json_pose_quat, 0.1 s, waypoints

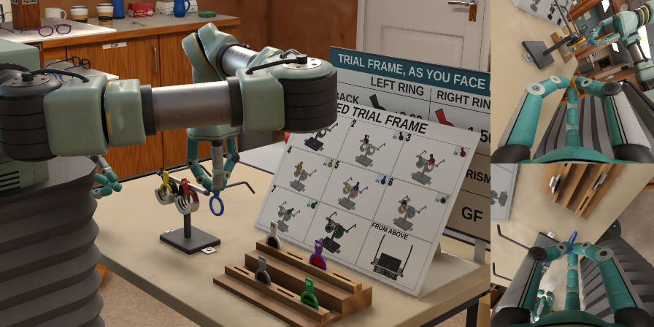R 405 -166 171, 4 -1 -100, -100 1 -4, 0, tips 0 -9 146, 6 5 145, -6 5 145. L 372 122 104, 15 -98 -11, 3 -10 99, 11, tips 0 14 147, 12 -7 146, -12 -7 146. Base. Camera -440 -1166 633, 64 70 -31, 74 -68 0
{"right": {"position": [0.405, -0.166, 0.171], "rotation": [0.011, -0.703, 0.711, -0.015], "gripper": 0.000, "thumb": [0.000, -0.009, 0.146], "index": [0.006, 0.005, 0.145], "middle": [-0.006, 0.005, 0.145]}, "left": {"position": [0.372, 0.122, 0.104], "rotation": [0.667, 0.741, 0.062, 0.048], "gripper": 0.011, "thumb": [0.000, 0.014, 0.147], "index": [0.012, -0.007, 0.146], "middle": [-0.012, -0.007, 0.146]}, "base": [0.000, 0.000, 0.000]}

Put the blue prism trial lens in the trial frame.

{"right": {"position": [0.406, -0.141, 0.177], "rotation": [-0.001, -0.697, 0.717, 0.000], "thumb": [0.000, 0.003, 0.140], "index": [-0.008, -0.005, 0.136], "middle": [0.006, -0.004, 0.136]}, "left": {"position": [0.372, 0.123, 0.104], "thumb": [0.000, 0.014, 0.146]}}
